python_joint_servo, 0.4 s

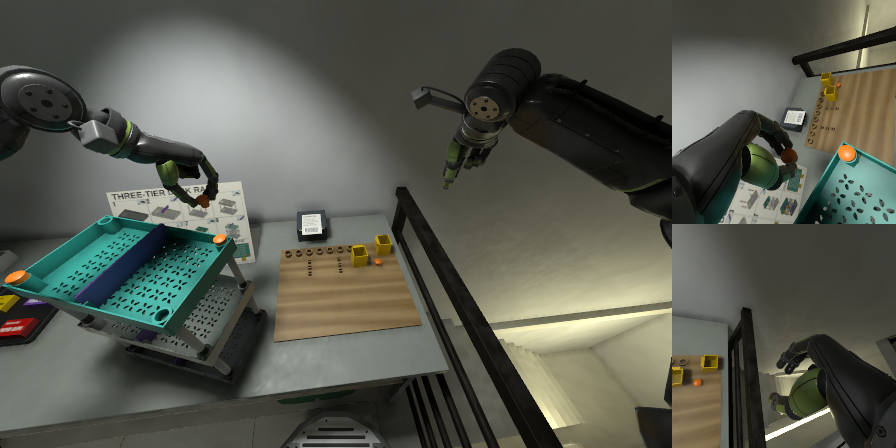R joints 102 46 -79 99 64 -101 74, 548 -253 420, -1 0 -100, 88 -48 -1, 35, tips 15 22 124, 24 72 125, 6 72 125, -10 41 66, -21 39 59. L joints 119 68 -100 103 107 -67 -3, 479 275 417, -1 -1 -100, -77 64 0, 17, tips 16 -31 124, 23 -64 125, 6 -62 124, -10 -43 56, -22 -42 51. Torso joints 474. Base. Head 0 43. Camera 112 1 688, 73 0 -69, 0 -100 0
right.servo_j([1.784, 0.803, -1.382, 1.721, 1.125, -1.757, 1.299])
right.gripper.move(0.035)
right.move_thumb(0.015, 0.022, 0.124)
right.move_index(0.024, 0.072, 0.125)
right.move_middle(0.006, 0.072, 0.125)
right.move_ring(-0.010, 0.041, 0.066)
right.move_little(-0.021, 0.039, 0.059)
left.servo_j([2.081, 1.182, -1.738, 1.800, 1.874, -1.177, -0.060])
left.gripper.move(0.017)
left.move_thumb(0.016, -0.031, 0.124)
left.move_index(0.023, -0.064, 0.125)
left.move_middle(0.006, -0.062, 0.124)
left.move_ring(-0.010, -0.043, 0.056)
left.move_little(-0.022, -0.042, 0.051)
torso.move(0.474)
base.move(0.000, 0.000, 0.000)
head.move(0.000, 0.749)

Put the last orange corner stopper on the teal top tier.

right.servo_j([1.773, 0.837, -1.379, 1.720, 1.125, -1.734, 1.276])
right.move_thumb(0.015, 0.021, 0.124)
right.move_index(0.024, 0.073, 0.125)
right.move_little(-0.021, 0.039, 0.060)
left.servo_j([2.087, 1.149, -1.739, 1.808, 1.861, -1.174, -0.023])
left.gripper.move(0.002)
left.move_thumb(0.016, -0.042, 0.121)
left.move_index(0.023, -0.057, 0.124)
left.move_middle(0.006, -0.058, 0.124)
left.move_ring(-0.010, -0.043, 0.055)
left.move_little(-0.021, -0.042, 0.051)
base.move(-0.002, 0.050, 0.106)
head.move(0.002, 0.749)
